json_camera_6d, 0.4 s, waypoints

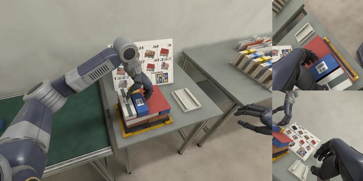R 405 108 498, -37 4 93, -36 -93 -10, 21, tips 15 28 124, 21 65 126, 4 64 125, -13 65 122, -27 67 110. L 7 30 578, -32 71 63, -91 -3 -42, 75, tips 15 -2 124, 21 -92 126, 4 -92 125, -13 -93 122, -27 -92 108. Base. Camera 641, 0 -69 -73
{"right": {"position": [0.405, 0.108, 0.498], "rotation": [-0.856, 0.374, -0.356, -0.362, -0.927, -0.103], "gripper": 0.021, "thumb": [0.015, 0.028, 0.124], "index": [0.021, 0.065, 0.126], "middle": [0.004, 0.064, 0.125], "ring": [-0.013, 0.065, 0.122], "little": [-0.027, 0.067, 0.110]}, "left": {"position": [0.007, 0.030, 0.578], "rotation": [0.279, 0.700, -0.657, -0.907, -0.033, -0.421], "gripper": 0.075, "thumb": [0.015, -0.002, 0.124], "index": [0.021, -0.092, 0.126], "middle": [0.004, -0.092, 0.125], "ring": [-0.013, -0.093, 0.122], "little": [-0.027, -0.092, 0.108]}, "base": [0.000, 0.000, 0.000]}

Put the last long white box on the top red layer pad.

{"right": {"position": [0.404, 0.108, 0.497], "rotation": [-0.856, 0.375, -0.355, -0.363, -0.926, -0.102], "gripper": 0.021, "thumb": [0.015, 0.029, 0.124], "index": [0.021, 0.065, 0.126], "middle": [0.004, 0.064, 0.125], "ring": [-0.013, 0.065, 0.122], "little": [-0.027, 0.067, 0.110]}, "left": {"position": [-0.079, 0.049, 0.573], "rotation": [0.267, 0.700, -0.662, -0.926, -0.003, -0.377], "gripper": 0.076, "thumb": [0.015, -0.001, 0.124], "index": [0.021, -0.092, 0.126], "middle": [0.004, -0.093, 0.125], "ring": [-0.013, -0.093, 0.122], "little": [-0.027, -0.092, 0.108]}, "base": [0.000, 0.000, 0.000]}
